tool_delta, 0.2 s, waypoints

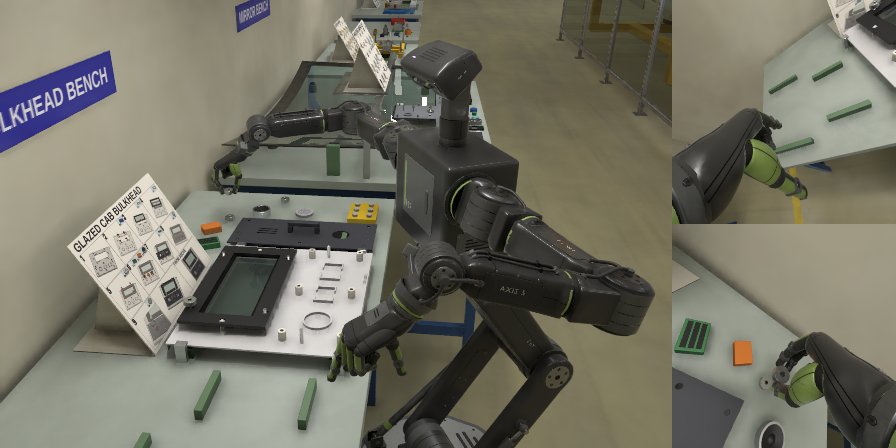R -342 732 1781, 0 100 0, -99 0 17, 21, tips 15 29 124, 24 65 125, 6 64 125, -10 42 56, -22 42 51. L 39 651 804, 0 100 1, 99 0 11, 69, tips 15 11 123, 15 -103 125, 6 -43 74, -10 -40 66, -22 -39 60. Base. Camera 846, -1 43 90, 100 1 0

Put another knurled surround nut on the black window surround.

R590473500500500466486t501515496i499492498m500492497r500500500l500500500 L501500500500500500499t500499500i500497499m500500500r500500501l500500500 B500500500
